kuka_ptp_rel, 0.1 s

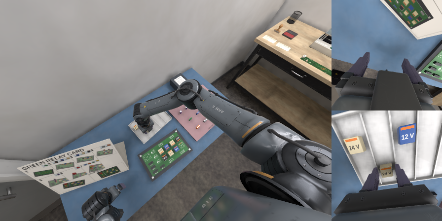R joints 70 10 -117 63 -55 -5 -40, 491 -94 887, 0 0 -100, 10 -99 0, 45. L joints -27 5 -5 124 14 -97 2, 276 250 960, 0 0 -100, 17 -99 0, 94. Torso joints 627. Base. Camera 209 -38 1739, 34 -27 -90, -61 -79 0

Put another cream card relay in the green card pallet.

R: GRIP(23.8)
